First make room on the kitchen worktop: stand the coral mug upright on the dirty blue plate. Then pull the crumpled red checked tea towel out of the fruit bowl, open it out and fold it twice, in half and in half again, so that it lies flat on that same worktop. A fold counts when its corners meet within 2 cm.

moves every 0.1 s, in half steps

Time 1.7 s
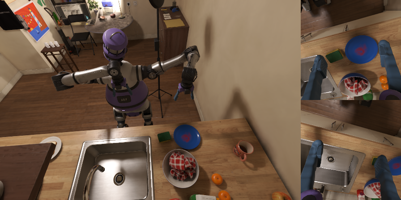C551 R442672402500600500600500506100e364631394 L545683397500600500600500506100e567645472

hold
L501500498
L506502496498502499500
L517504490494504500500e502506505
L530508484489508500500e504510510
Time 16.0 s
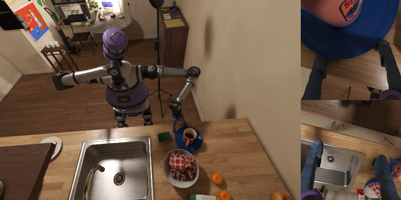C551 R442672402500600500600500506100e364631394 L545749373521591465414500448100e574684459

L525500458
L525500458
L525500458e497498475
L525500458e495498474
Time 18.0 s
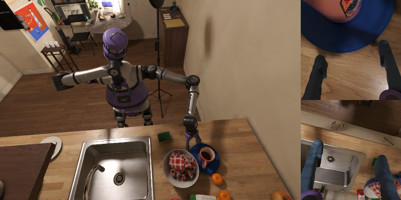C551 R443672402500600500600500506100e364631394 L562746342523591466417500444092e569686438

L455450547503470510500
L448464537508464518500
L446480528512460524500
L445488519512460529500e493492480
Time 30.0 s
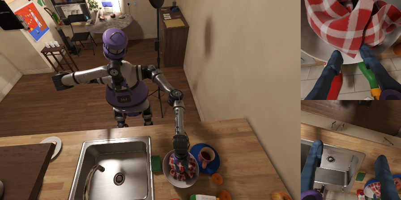C551 R442672402500600500600500506100e364630394 L533722296510593464596500527023e531679395

hold
hold
hold
hold
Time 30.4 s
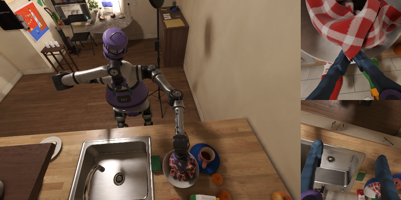C551 R442672402500600500600500506100e364630394 L533722296510593464596500527002e531679395

hold
hold
hold
hold
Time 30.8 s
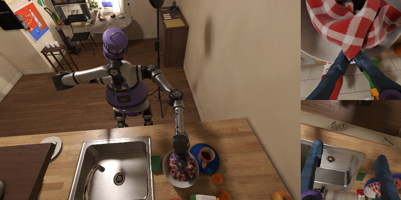C551 R442672402500600500600500506100e364630394 L533722296510593464596500527002e531679395

hold
hold
hold
L500496500
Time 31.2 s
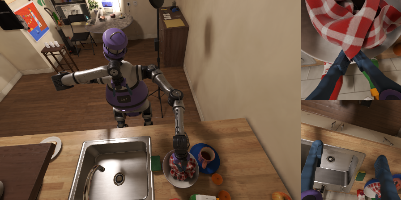C551 R442672402500600500600500506100e364630394 L533722296510593464596500527002e531679395

L501476503496500500500
L501450503489500500500e529480518
L500428504486500498500e532470522
L499416504483500500500e533468526
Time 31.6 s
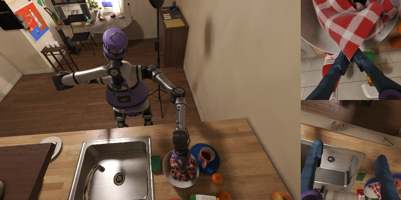C551 R442672402500600500600500506100e364631394 L533712296511590457596502527002e536675399

L500410504481500499500
L500406504481502499500
L499404508479502498500
L496398509475502497500
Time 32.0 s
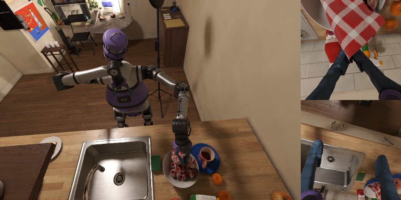C551 R442672402500600500600500506100e364631395 L533692298511582444597504526002e542669404

L495390513474504496500
L493384519472506495500e529468531
L491380522470506494500e528468533
L491378522468508494500e525472534
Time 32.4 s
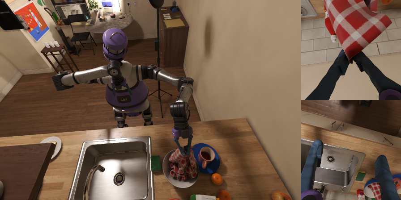C551 R442672402500600500600500506100e364630394 L531666301512568427598506521002e548662410

L491378522466508493500
L490376524466508493500
L490376526468508494500
L490374526466508493500e509476521
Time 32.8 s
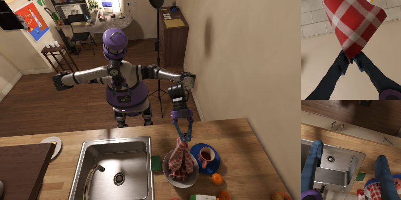C551 R442672402500600500600500506100e364631394 L529639307510547412599505514002e552657416

L488376523466508493500e505474519
L487376523468508494500e497470512
L484378524470508494500
L482378523470510494500
